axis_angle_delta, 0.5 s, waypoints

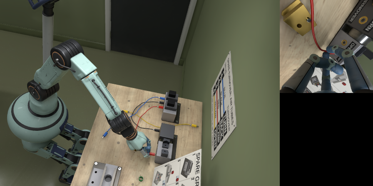R 533 -250 48, 55 -6 -84, 83 -7 55, 16, tips 0 29 103, 9 3 146, -9 4 146. Camera 453 -812 1137, 1 65 -76, 99 10 10

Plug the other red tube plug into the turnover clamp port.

position: -0.1 0.0 0.0; gripper: 1.4; thumb: 0.0 -0.1 -0.2; index: -1.6 -0.7 -1.1; middle: 1.7 -0.8 -1.1
